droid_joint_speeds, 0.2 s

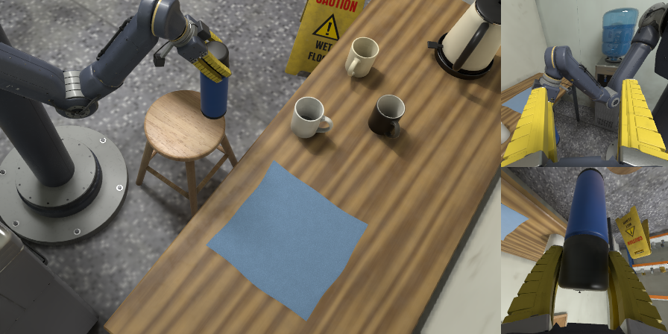R joints 30 -11 -12 111 50 -138 50, 647 -62 978, 56 16 -81, -28 96 0, 69. L joints 32 26 -14 113 -92 94 -69, 470 76 1156, -20 -98 -7, -98 20 6, 110. Camera 673 -875 2003, 5 45 -89, 100 3 7

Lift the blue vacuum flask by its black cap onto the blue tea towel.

[0.40, -0.16, 0.44, -0.07, 0.18, -0.62, 0.20, 0.46, 0.00, 0.00, 0.00, 0.00, 0.00, 0.00, 0.00, 0.00]
